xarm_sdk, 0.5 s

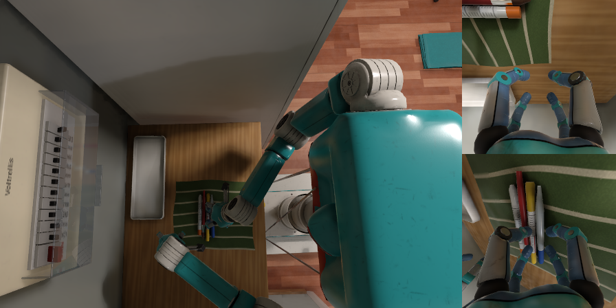R 398 -13 23, 44 7 -90, -63 73 -25, 34, tips 0 -24 122, 24 0 122, 0 24 122, -24 0 122. L 539 72 71, 21 -1 -98, -66 74 -15, 44, tips 0 29 123, 28 0 123, 0 -28 123, -28 0 123. Base. Camera 337 -31 1111, -1 -18 -98, -100 5 0
right.set_servo_cartesian([397.7, -13.2, 22.6, -164.2, 21.3, -133.3])
right.set_gripper_position(231)
right.move_thumb(0.0, -23.8, 122.3)
right.move_index(23.6, 0.0, 122.1)
right.move_middle(0.0, 23.9, 122.3)
right.move_ring(-24.0, 0.0, 122.5)
left.set_servo_cartesian([539.3, 72.0, 71.5, -171.5, 8.7, -136.8])
left.set_gripper_position(294)
left.move_thumb(0.0, 28.5, 123.0)
left.move_index(28.2, 0.0, 122.8)
left.move_middle(0.0, -28.5, 123.1)
left.move_ring(-28.4, 0.0, 122.9)
base.move(0.0, 0.0, 0.0)

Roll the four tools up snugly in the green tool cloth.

right.set_servo_cartesian([404.5, -18.4, 42.7, -164.2, 21.3, -133.3])
right.set_gripper_position(289)
right.move_thumb(0.0, -28.4, 123.2)
right.move_index(28.3, 0.0, 122.8)
right.move_middle(0.0, 29.0, 123.1)
right.move_ring(-29.1, 0.0, 123.4)
left.set_gripper_position(293)
left.move_thumb(0.0, 27.8, 123.0)
left.move_index(27.8, 0.0, 122.7)
left.move_middle(0.0, -28.1, 123.0)
left.move_ring(-28.0, 0.0, 122.9)
base.move(0.1, 0.0, 0.0)
